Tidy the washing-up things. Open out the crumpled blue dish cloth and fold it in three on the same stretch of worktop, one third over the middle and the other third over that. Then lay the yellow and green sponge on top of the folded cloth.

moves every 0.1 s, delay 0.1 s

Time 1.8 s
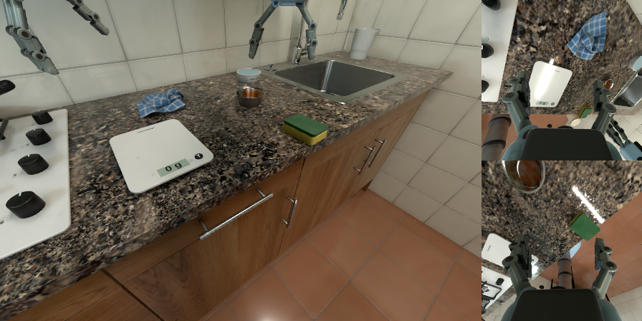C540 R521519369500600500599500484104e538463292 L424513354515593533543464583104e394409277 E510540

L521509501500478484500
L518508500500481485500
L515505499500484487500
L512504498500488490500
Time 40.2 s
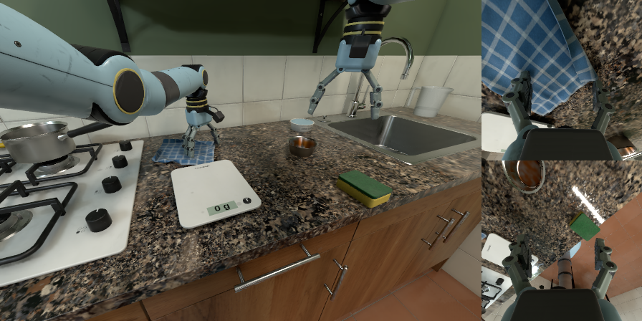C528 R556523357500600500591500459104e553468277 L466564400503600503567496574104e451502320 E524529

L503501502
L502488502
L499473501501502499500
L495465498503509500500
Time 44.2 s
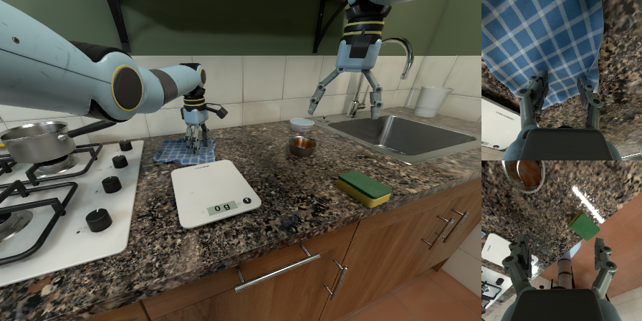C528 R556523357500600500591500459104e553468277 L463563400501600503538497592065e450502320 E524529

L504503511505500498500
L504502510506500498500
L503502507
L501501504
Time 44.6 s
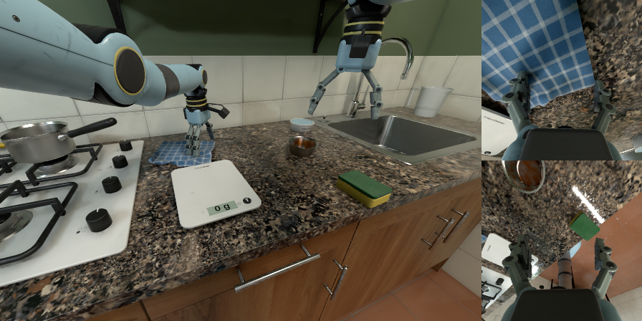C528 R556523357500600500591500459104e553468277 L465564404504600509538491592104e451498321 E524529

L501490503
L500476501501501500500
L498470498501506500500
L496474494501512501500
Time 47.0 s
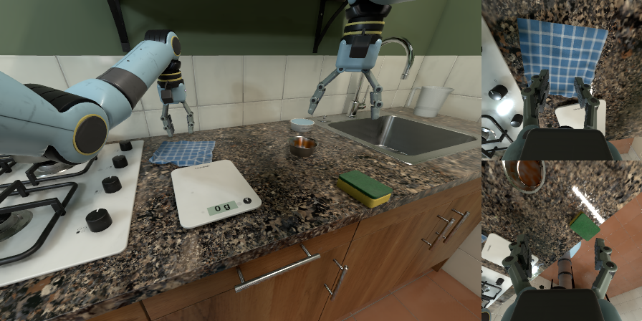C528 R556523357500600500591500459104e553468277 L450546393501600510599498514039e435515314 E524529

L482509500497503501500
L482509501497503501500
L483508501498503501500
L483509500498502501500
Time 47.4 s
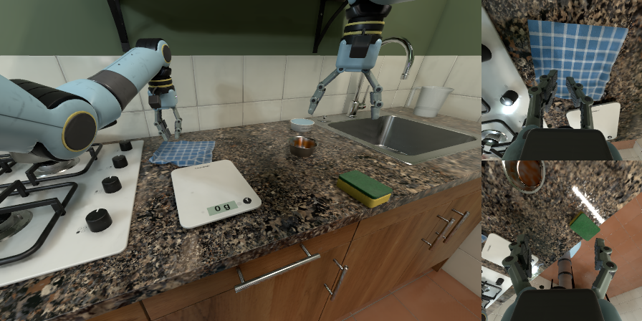C528 R556523357500600500591500459104e553468277 L442550394501600505600498509017e431514314 E524529

L482509500498502500500
L482509500498503500500
L483509500498503501500
L486513500498502501500
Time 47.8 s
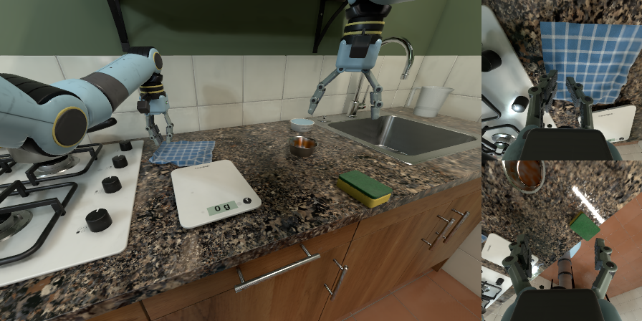C528 R556523357500600500591500459104e553468277 L434554394501600502600499505017e428513314 E524529

L490518500
L494519500500501500500
L498517499
L500509499
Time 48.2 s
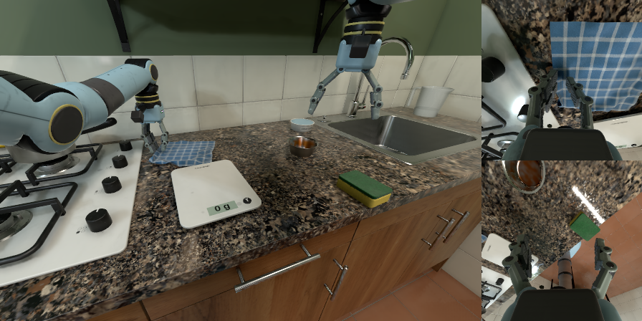C528 R556523357500600500591500459104e553468277 L429562394500600500600500503017e427512314 E524529

L501504499
hold
hold
L501504499499500500492
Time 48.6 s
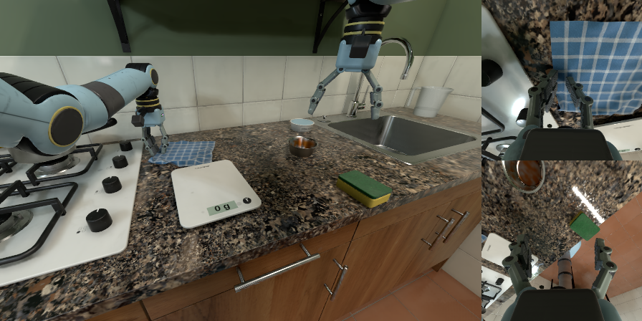C528 R556523357500600500591500459104e553468277 L429563394500600501600500503017e427513315 E524529

L502504499499500500492
L503504499500500500493
hold
L503503499
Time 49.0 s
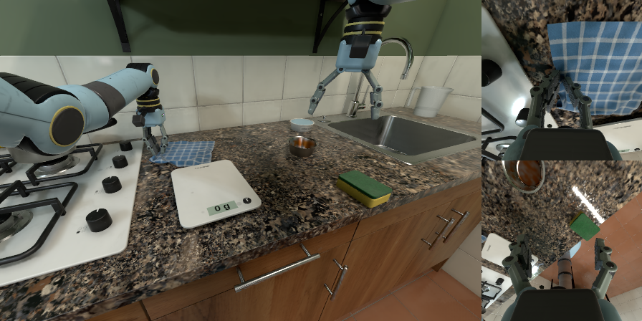C528 R556523357500600500591500459104e553468277 L430563394500600501600500503008e427513314 E524529

L503503499499500500495
hold
L502500499
L504489499499500504500
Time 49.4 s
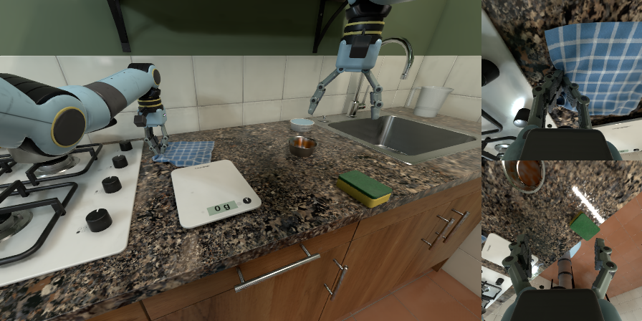C528 R556523357500600500591500459104e553468277 L431563394500600501600500503000e428513314 E524529

L508477500500500508500
L518475500500500511500
L528483500499500512500
L533495500499500512500
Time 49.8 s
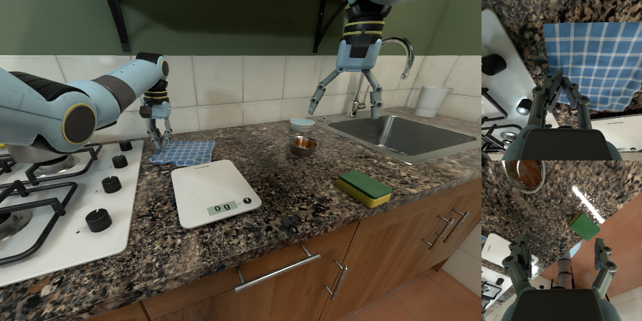C528 R556523357500600500591500459104e553468277 L435556394490599500599510503000e433512316 E524529

L533504501500500512500
L529514500500500510500
L523519500500501508500
L513514499500500505500
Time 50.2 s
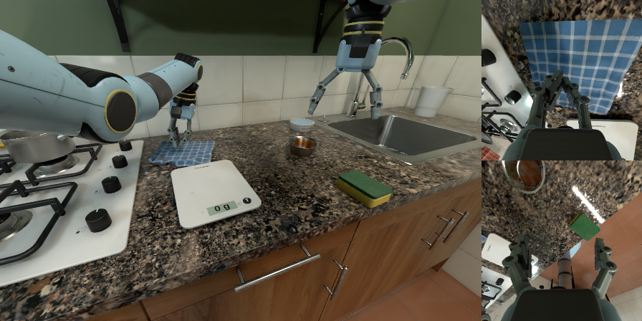C528 R556523357500600500591500459104e553468277 L448558395473596499596527503000e448509317 E524529

hold
L500499500501500500500
hold
hold
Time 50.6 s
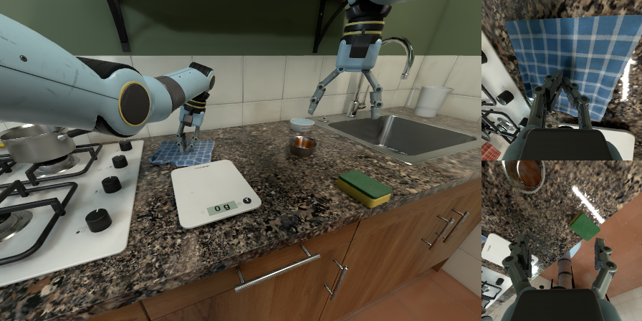C528 R556523357500600500591500459104e553468277 L451561395469595499595531503000e453507317 E524529

L488490500500500488522
L475481500500500478500
L463486501501500480500
L461499501500500487500
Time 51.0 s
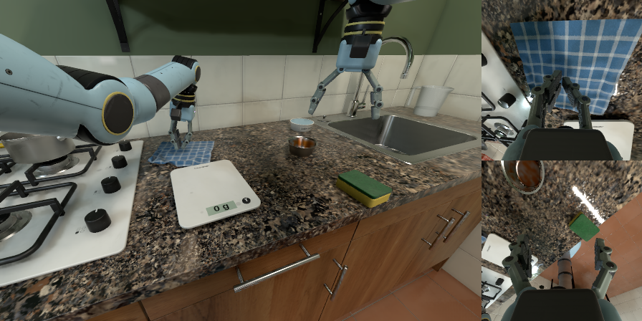C528 R556523357500600500591500459104e553468277 L446557395484599500599516503008e443510316 E524529

L466510501500500491500
L473515501500500494500
L483515500500500497500
L494512499
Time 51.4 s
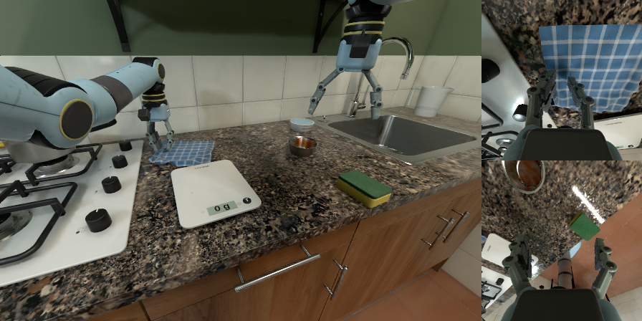C528 R556523357500600500591500459104e553468277 L432561395499600500600501503022e429511316 E524529

L500507499
hold
hold
L500505499500500500490
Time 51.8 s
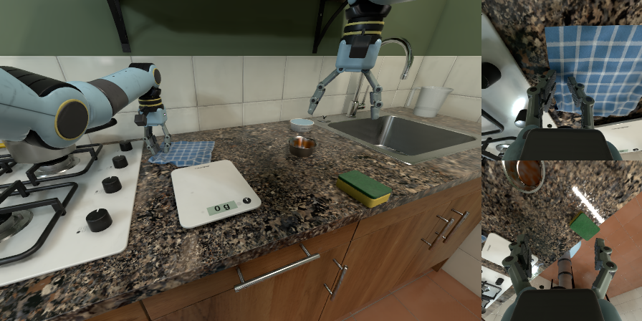C528 R556523357500600500591500459104e553468277 L430563396500600500600500503022e429511316 E524529

L501505499500500500490
L502504500499500500490
L503504500499500499493
L502504499500500499494
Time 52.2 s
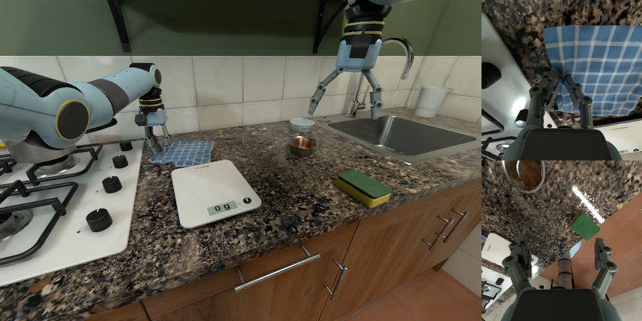C528 R556523357500600500591500459104e553468277 L431563396499600500600501503012e429510316 E524529

L502504499
hold
L502503499
L503503499
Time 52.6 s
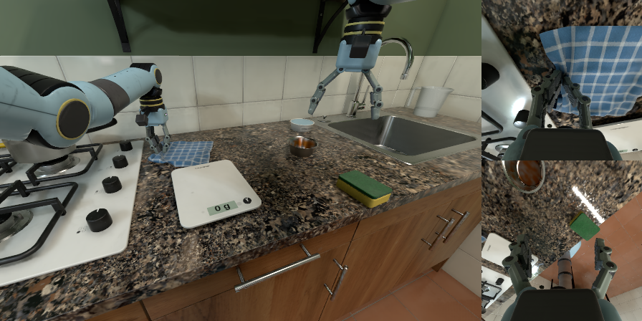C528 R556523357500600500591500459104e553468277 L431563396500600500600500503003e429511316 E524529

L503501499500500501500
L504490499500500504500
L508478499499500507500
L517476500500500510495
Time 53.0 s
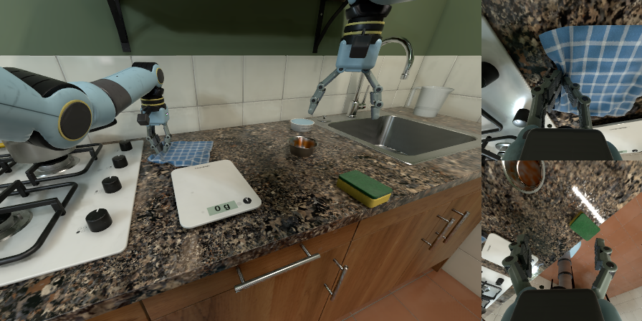C528 R556523357500600500591500459104e553468277 L432562395497600500600503503003e430511316 E524529

L525483500500500512500
L530494500499500513500
L531504501499500513500
L528514500500500511500
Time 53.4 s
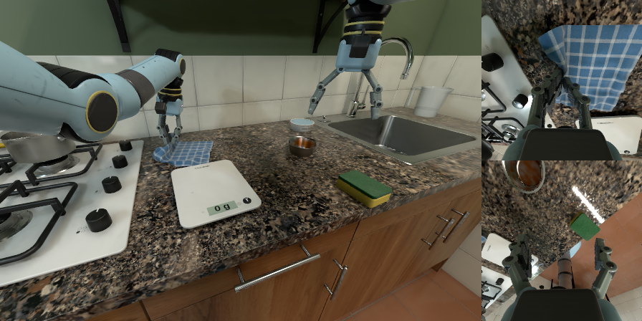C528 R556523357500600500591500459104e553468277 L442555396481598499598519503003e442509318 E524529

L523519500501500508500
L513513500501500504500
L505504500
hold
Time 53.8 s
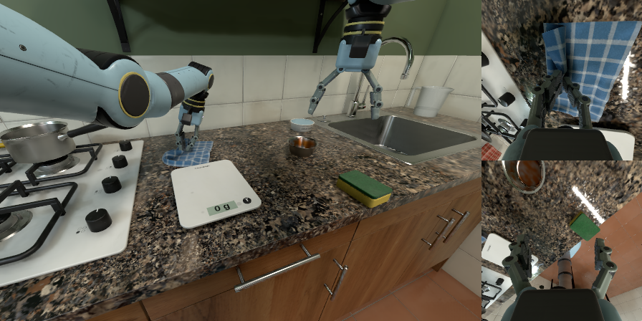C528 R556523357500600500591500459104e553468277 L451561396469595499595531503002e453504318 E524529

L500500499
hold
L500499499500500500513
hold
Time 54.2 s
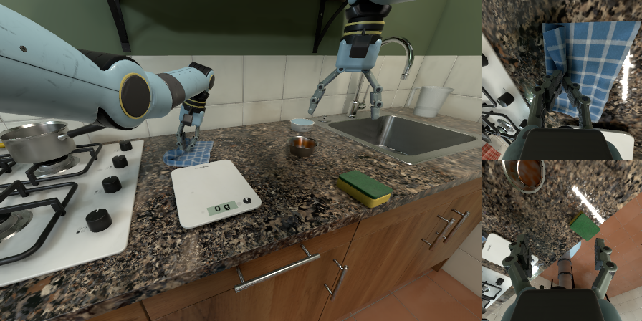C528 R556523357500600500591500459104e553468277 L451561396469595499595531503002e453505318 E524529

hold
hold
hold
hold
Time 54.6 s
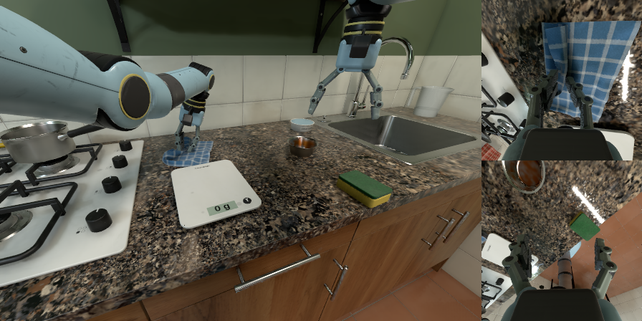C528 R556523357500600500591500459104e553468277 L451561396469595499595531503016e453505318 E524529

L500497500500500499500
L501483500500500494500
L500469499500500487500
L491467497500500480500
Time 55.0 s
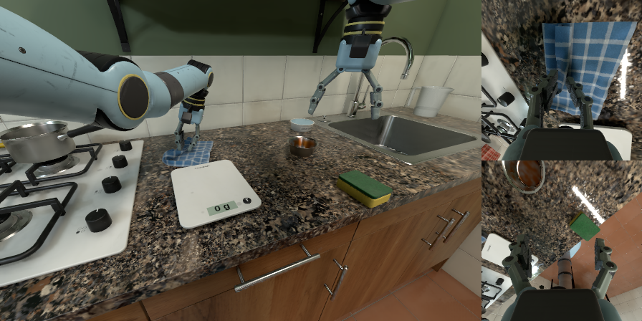C528 R556523357500600500591500459104e553468277 L451558396473596499596527503016e451505318 E524529

L484472495500500477500
L487483496500500485500
hold
hold
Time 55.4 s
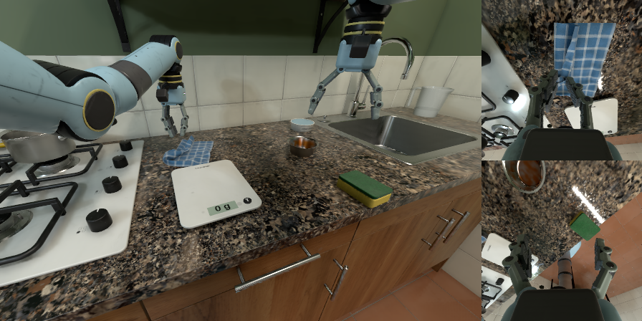C528 R556523357500600500591500459104e553468277 L447547395499600501600501503016e438509317 E524529

hold
L499502501500513499491
L498504503500526499500
L498505505500530499500
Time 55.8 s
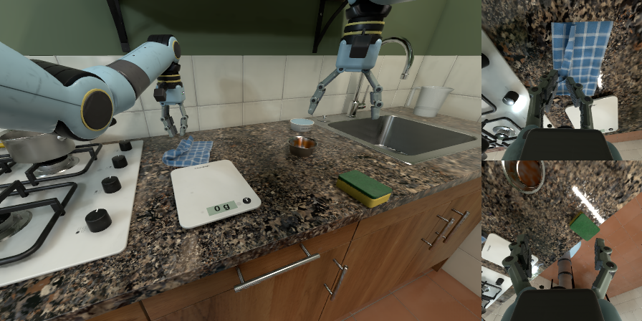C528 R556523357500600500591500459104e553468277 L447547395500600500600500495016e438508318 E524529

L499505505499531499500
L499505504500531499500
L499504504500531500500
L499504504500531500500
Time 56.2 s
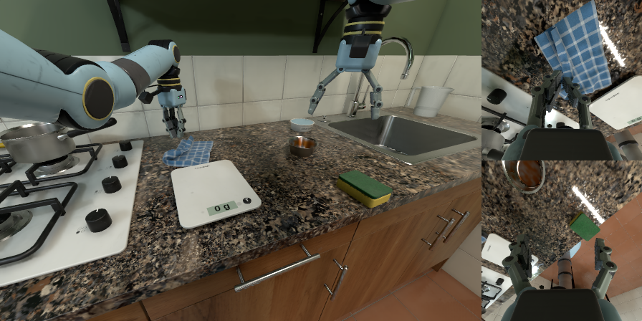C528 R556523357500600500591500459104e553468277 L447550397502600499587498451003e438505319 E524529

L499505504500531499500
L499506503500530499500
L499507502500528500500
L499515503500519500500
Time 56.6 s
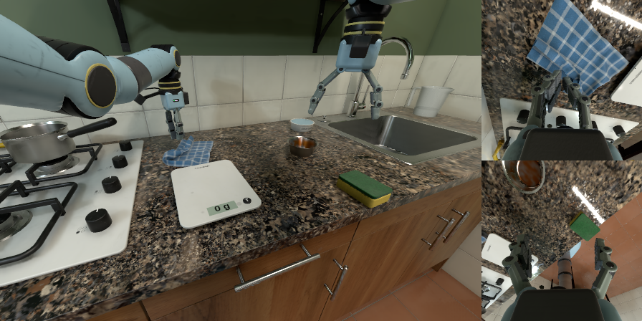C528 R556523357500600500591500459104e553468277 L446553399502600497555497417003e440501321 E524529

L500523503500508500500
L500523501
L500518500
L500509500
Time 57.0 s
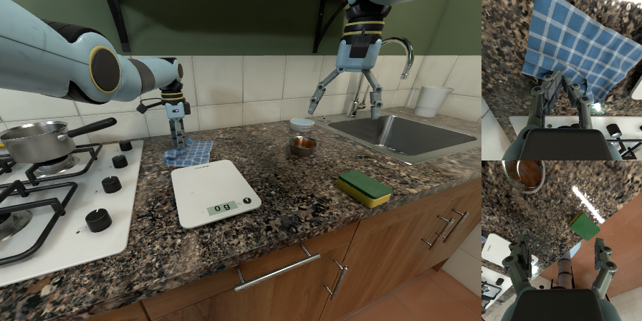C528 R556523357500600500591500459104e553468277 L446561400501600496540496408003e442497322 E524529

hold
hold
hold
L503503492501500500540
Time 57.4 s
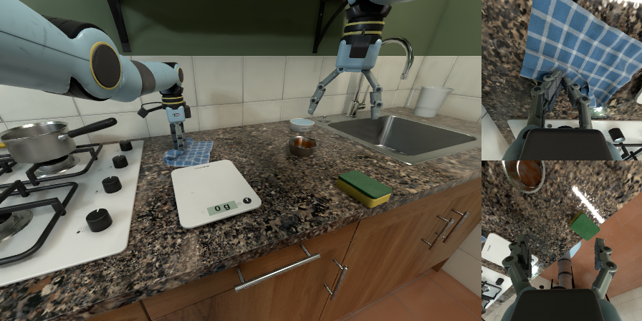C528 R556523357500600500591500459104e553468277 L446563400501600497540497408003e442496323 E524529

L506503485501500500540
L506504483500499500540
L506504485499499500540
L505505486498500500540
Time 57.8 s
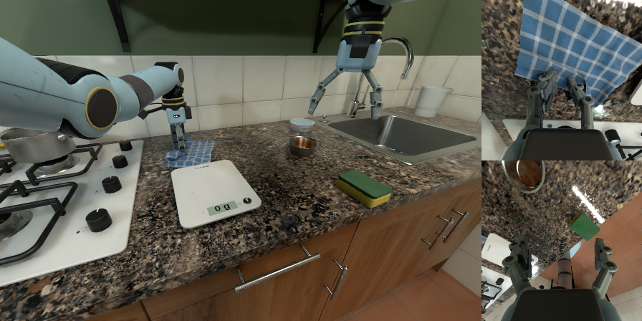C528 R556523357500600500591500459104e553468277 L448563396501600499540499408026e439509317 E524529

L504506488497500500540
L504506488497500499540
L504506488497500499535
L503506490
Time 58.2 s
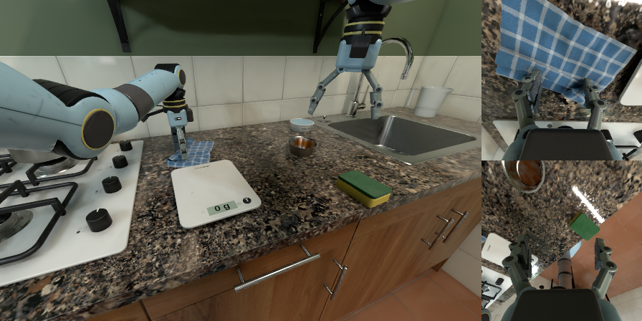C528 R556523357500600500591500459104e553468277 L450564391502600498540497408090e438516313 E524529

L502505493
hold
L500500497
L500487498
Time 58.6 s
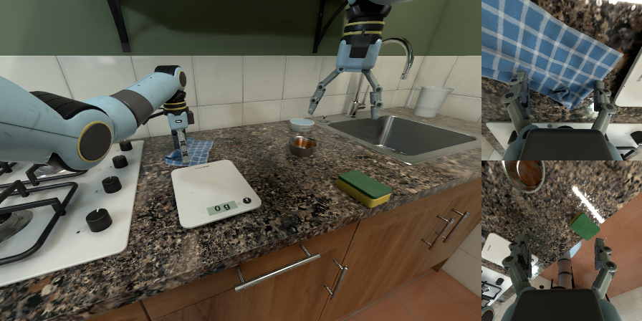C528 R556523357500600500591500459104e553468277 L451564389502600497540497408104e438518312 E524529

L500472499498498499500
L501468501500491499500
L503473501502482499500
L504479502504474499500
